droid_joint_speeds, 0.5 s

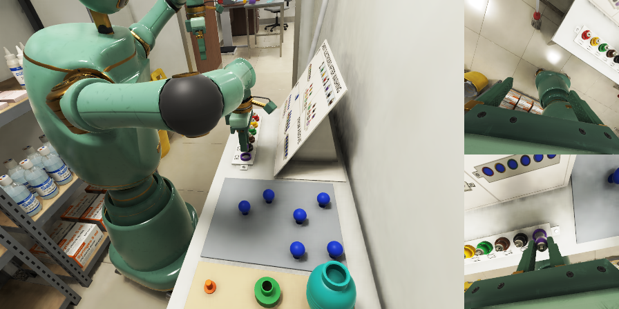R joints 117 40 -108 118 -114 92 -114, 463 -157 63, 0 -1 -100, -29 -96 1, 23. L joints 144 58 -97 130 163 -119 113, 374 227 249, 0 0 -100, 0 -100 0, 110. Torso joints 195. Camera 410 -754 489, 2 79 -61, 99 -10 -11

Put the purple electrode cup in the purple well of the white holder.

[-0.06, -0.03, -0.02, -0.02, -0.04, -0.04, 0.04, 0.87, 0.00, 0.00, 0.00, 0.00, 0.00, 0.00, 0.00, 0.00, 0.000]
